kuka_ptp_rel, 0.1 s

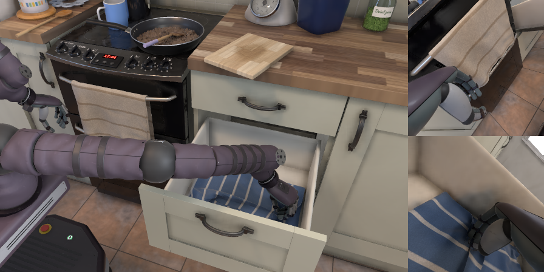R joints 77 70 51 45 77 -47 -107, 440 -824 490, 0 -1 -100, 4 -100 1, 0, tips 15 35 140, 21 47 142, 4 41 140, -13 42 136, -28 45 121. L joints -28 32 2 137 49 -27 -50, 416 24 645, 0 0 -100, -93 37 0, 25, tips 15 -22 140, 21 -61 141, 4 -62 141, -13 -62 136, -27 -65 120. Torso joints 328. Camera -300 -817 1391, 72 26 -64, 34 -94 0

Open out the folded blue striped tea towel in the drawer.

R: PTP_REL {A1 0.13, A2 -0.95, A3 -0.41, A4 1.17, A5 -0.56, A6 -0.44, A7 1.23}
L: GRIP(25.1)
